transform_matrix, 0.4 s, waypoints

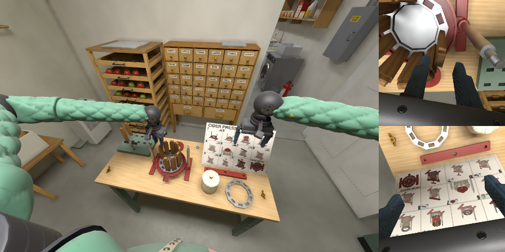R 568 -190 353, 0 0 -100, 0 100 0, 110. L 602 279 223, 0 0 -100, 27 96 0, 32. Camera 147 15 802, 73 13 -67, 17 -99 0
right matrix: -1.000 0.001 -0.002 0.568 0.001 1.000 -0.002 -0.190 0.002 -0.002 -1.000 0.353; gripper: 0.110
left matrix: -0.962 0.274 0.000 0.602 0.274 0.962 -0.003 0.279 -0.001 -0.003 -1.000 0.223; gripper: 0.032

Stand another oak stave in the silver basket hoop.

right matrix: -1.000 0.001 -0.001 0.568 0.001 1.000 -0.001 -0.190 0.001 -0.001 -1.000 0.353
left matrix: -1.000 -0.011 0.002 0.615 -0.011 1.000 -0.003 0.315 -0.002 -0.003 -1.000 0.284
